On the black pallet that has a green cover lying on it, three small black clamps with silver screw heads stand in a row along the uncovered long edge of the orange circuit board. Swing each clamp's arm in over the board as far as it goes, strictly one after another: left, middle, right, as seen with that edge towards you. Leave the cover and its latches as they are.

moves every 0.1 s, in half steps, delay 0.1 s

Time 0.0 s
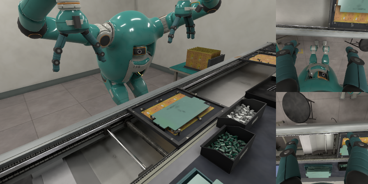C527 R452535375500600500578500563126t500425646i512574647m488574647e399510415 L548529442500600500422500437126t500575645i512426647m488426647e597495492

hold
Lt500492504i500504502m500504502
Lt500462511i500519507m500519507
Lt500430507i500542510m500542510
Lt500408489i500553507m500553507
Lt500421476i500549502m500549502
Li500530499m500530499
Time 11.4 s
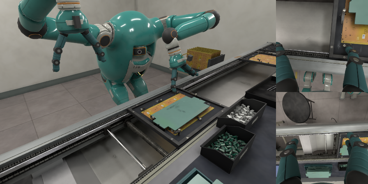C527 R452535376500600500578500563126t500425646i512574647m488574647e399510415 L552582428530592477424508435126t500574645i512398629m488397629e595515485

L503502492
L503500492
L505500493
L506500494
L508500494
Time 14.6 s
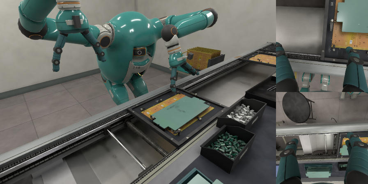C527 R452534376500600500578500563126t500425646i512574647m488574647e399511415 L549577421530592477424508435126t500575645i512397629m488397629e590512481

L430502465
L435504467
L450508474
L466512482
L482514490
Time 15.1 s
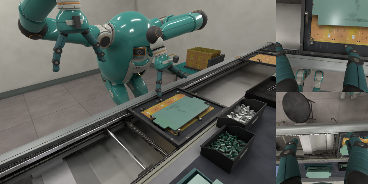C527 R452535376500600500578500563126t500425646i512574647m488574647e399510415 L532578412530593477424508435126t500575645i512397629m488397629e574514472

L493514495
L496514499
L498510499
hold
L500502500
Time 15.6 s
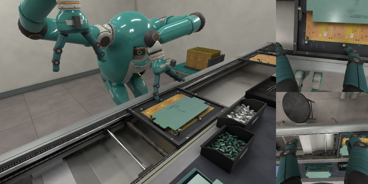C527 R452535376500600500578500563126t500425646i512574647m488574647e399510415 L531581411530592477424508435126t500575645i512397629m488397629e571516471

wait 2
L503498499
L505498498
L504500495
L504500495
L505500493
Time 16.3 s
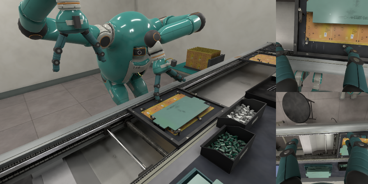C527 R452535376500600500578500563126t500425646i512574647m488574647e399510415 L531581411530592477424508435126t500575645i512397629m488397629e572516471

L505502493
L505502493
L505502493
L506502494
L506502494
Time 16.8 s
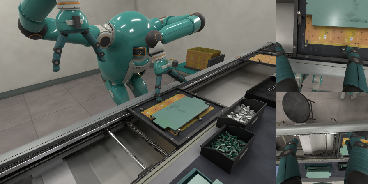C527 R452535376500600500578500563126t500425646i512574647m488574647e399510415 L532582409530592476424508435126t500575645i512397629m488397629e571517471

L508500494
L506500496
L507500498
L507500498
L507500498
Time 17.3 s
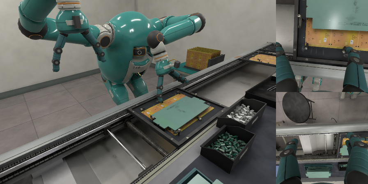C527 R452535376500600500578500563126t500425646i512574647m488574647e399510415 L534582408530592477424508435126t500575645i512397629m488397629e572517471

L506500500
hold
hold
hold
L502502501
L504500501
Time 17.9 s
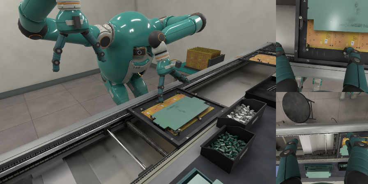C527 R452535376500600500578500563126t500425646i512574647m488574647e399510415 L535582408530592476424508435126t500577644i512397629m488397629e573517471

L504500501
L504500501
hold
hold
hold
L496500499
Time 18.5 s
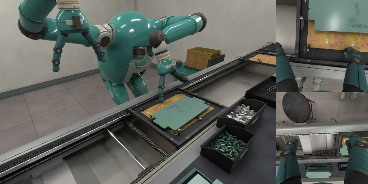C527 R452535376500600500578500563126t500425646i512574647m488574647e399510415 L536581408530592476424508435126t500578644i512397629m488397629e573517471

L491496497
L491488497
L494480500
L500468506
L505456515
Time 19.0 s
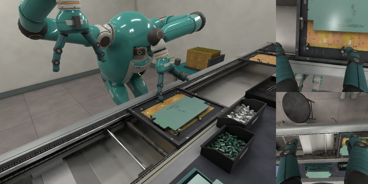C527 R452535376500600500578500563126t500425646i512574647m488574647e399510415 L534578408530593477424508435126t500575645i512397629m488397629e572516471

L513446528
L524442540
L534442554
L543446566
L550454575
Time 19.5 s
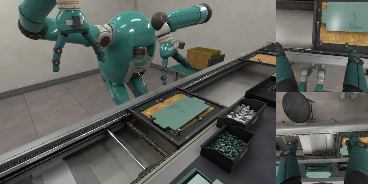C527 R452535375500600500578500563126t500425646i512574647m488574647e399511415 L540564418530592476424508435126t500575645i512397629m488397629e580507476

L553464578
L552474575
L549478572
L543484560
L535486546
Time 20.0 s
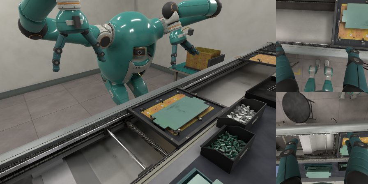C527 R452535376500600500578500563126t500425646i512574647m488574647e399511415 L553555438530592476424508435126t500575645i512397629m488397629e598501491

L523492531
L513496517
L506500508
L501500503
hold
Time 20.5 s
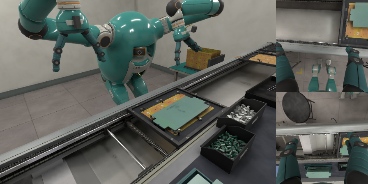C527 R452535376500600500578500563126t500425646i512574647m488574647e399510415 L558554444530592476424508435126t500575645i512397629m488397629e604500498

hold
Rt500487493i500513494
Rt500481488i500517491
Rt500482488i500517491
Ri500516489
Ri500515489
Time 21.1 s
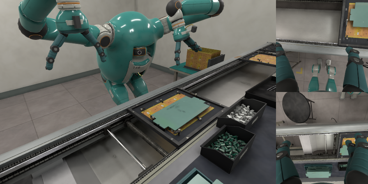C527 R452535376500600500578500563126t500407634i512591638m488574647e399510415 L558554444530592477424508435126t500575645i512397629m488397629e603500498

hold
hold
hold
hold
R506506500
R513512500
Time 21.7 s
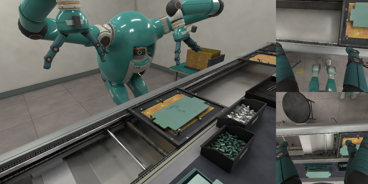C527 R453535376500600500578500563126t500404632i512604628m488574647e399510415 L558554444530592477424508435126t500575645i512397629m488397629e603500498

R523520502499500502500
R533528503
R542540502497500501500
R548550502497500503500
R552558501
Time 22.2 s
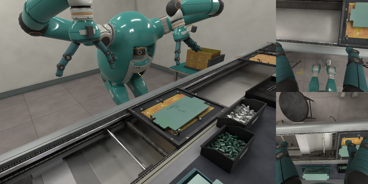C527 R462544376498600499578503562126t500404632i512604628m488574647e402506415 L558554444530592477424508435126t500575645i512397629m488397629e603500498

R556562503497500501500
R558566503497500503500
R556566505497500503500
R550564503497500501500
R543562504497500501500
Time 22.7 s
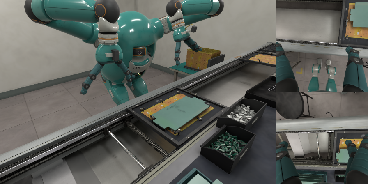C527 R475560377494600497578507562126t500404632i512604628m488574647e411497413 L558554444530592477424508435126t500575645i512397629m488397629e603500498

R535558504496500501500
R529552502496500501500
R522544499497500501500e531498490
R515538499
R509526499
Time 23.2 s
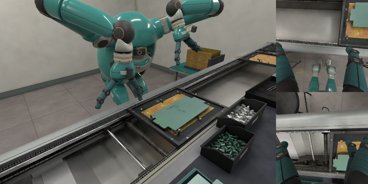C527 R483574377492600494578510562126t500404632i512604628m488574647e423492411 L558554444530592477424508435126t500575645i512397629m488397629e603500498

R504514499
R503506499
hold
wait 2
R499502502
R499504502
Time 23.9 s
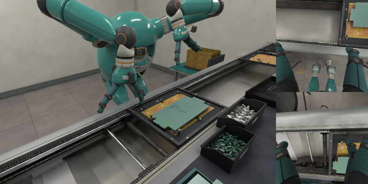C527 R484577377493600494578509562126t500404632i512604628m488574647e425492410 L558554444530592477424508435126t500575645i512397629m488397629e603500498

R502508501499500502500
R502512501
R502514501
R501514503
R500512500
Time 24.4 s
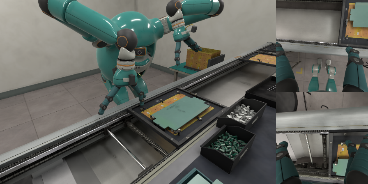C527 R485579377492599494578510562126t500404632i512604628m488574647e427492409 L558554444530592477424508435126t500575645i512397629m488397629e603500498

hold
R501502498
hold
hold
R503500497
R506500496
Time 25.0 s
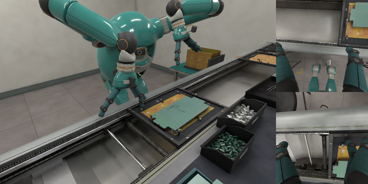C527 R485581377492599494578510562126t500404632i512604628m488574647e427493409 L558554444530592477424508435126t500575645i512397629m488397629e603500498

R506500496
R506498496
R508498496
R508500496
R508502494
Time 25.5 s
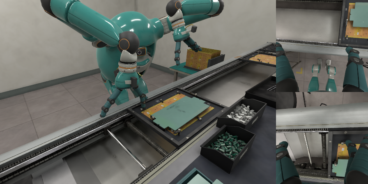C527 R486581376492599494578510562126t500404632i512604628m488574647e429492409 L558554444530592477424508435126t500575645i512397629m488397629e603500498

R506502494
R505500493
R503498492
R503500492
R500500494
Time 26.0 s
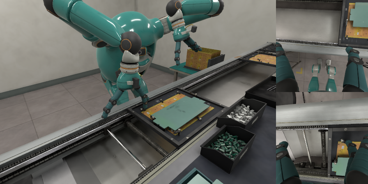C527 R488581374492599494578510562126t500404632i512604628m488574647e432492409 L558554444530592477424508435126t500575645i512397629m488397629e603500498

R500500494
R500500494
R502502494
R500502494
R499500496
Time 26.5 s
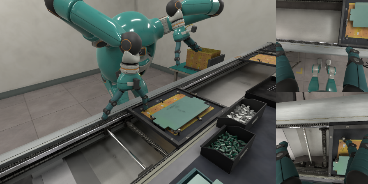C527 R488581373492599494578510562126t500404632i512604628m488574646e433492408 L558554444530592477424508435126t500575645i512397629m488397629e603500498

hold
hold
hold
R499500497
R498500495
hold
